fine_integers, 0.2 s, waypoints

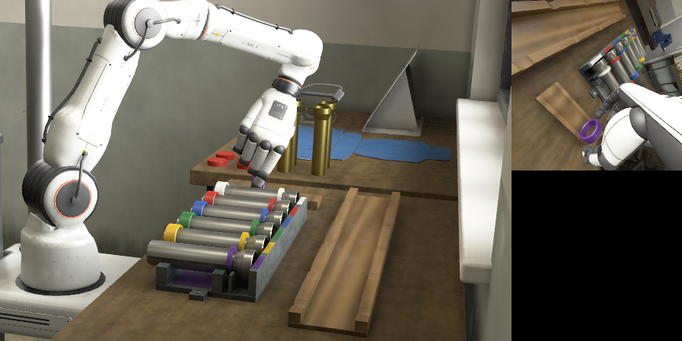R 371 355 48, -35 25 -90, 1 -96 -27, 44, tips 21 21 176, 21 112 178, 9 61 105, -14 57 94, -31 55 84. Camera 750 -1450 495, -20 95 -23, 97 22 5
37062,35522,4805,-28244,-859,5030,4441,2088,2120,17639,2109,11236,17783,888,6145,10529,-1437,5679,9377,-3057,5540,8422

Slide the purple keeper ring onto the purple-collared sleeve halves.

37120,35615,4424,-28246,-859,5008,4442,2101,2098,17640,2111,11253,17785,887,6145,10540,-1443,5675,9369,-2979,5543,8385
